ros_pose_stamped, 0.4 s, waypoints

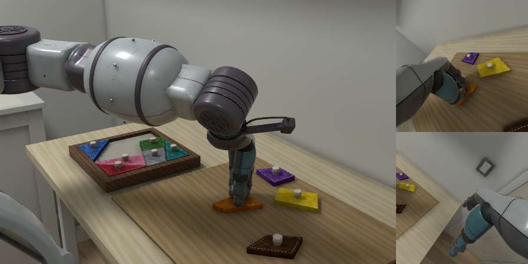R 594 -429 289, 0 0 -100, 99 -17 0, 119, tips 21 -13 152, 30 130 154, 6 130 155. L 752 -25 40, 0 0 -100, -86 -50 0, 6, tips 22 -44 153, 33 -68 154, 10 -73 155. Base. Camera 60 -452 476, 74 57 -36, 60 -80 -1
right_pose: {position: {x: 0.5943, y: -0.4285, z: 0.2889}, orientation: {x: 0.765, y: 0.644, z: 0.000, w: 0.001}}
right_gripper: {position: 0.1190}
right_thumb: {thumb_x: 0.0213, thumb_y: -0.0135, thumb_z: 0.1519}
right_index: {index_x: 0.0299, index_y: 0.1296, index_z: 0.1536}
right_middle: {middle_x: 0.0058, middle_y: 0.1303, middle_z: 0.1545}
left_pose: {position: {x: 0.7522, y: -0.0252, z: 0.0400}, orientation: {x: -0.867, y: 0.498, z: -0.001, w: 0.001}}
left_gripper: {position: 0.0058}
left_thumb: {thumb_x: 0.0217, thumb_y: -0.0443, thumb_z: 0.1533}
left_index: {index_x: 0.0333, index_y: -0.0680, index_z: 0.1539}
left_middle: {middle_x: 0.0096, middle_y: -0.0731, middle_z: 0.1549}
base: {forward: 0.0000, left: 0.0000, turn_left: 0.000}

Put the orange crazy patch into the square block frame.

right_thumb: {thumb_x: 0.0213, thumb_y: -0.0134, thumb_z: 0.1520}
left_pose: {position: {x: 0.7516, y: -0.0069, z: 0.0837}, orientation: {x: -0.840, y: 0.542, z: -0.001, w: 0.001}}
left_gripper: {position: 0.0000}
left_thumb: {thumb_x: 0.0216, thumb_y: -0.0480, thumb_z: 0.1522}
left_index: {index_x: 0.0331, index_y: -0.0677, index_z: 0.1537}
left_middle: {middle_x: 0.0086, middle_y: -0.0691, middle_z: 0.1539}
base: {forward: 0.0000, left: 0.0001, turn_left: 0.000}
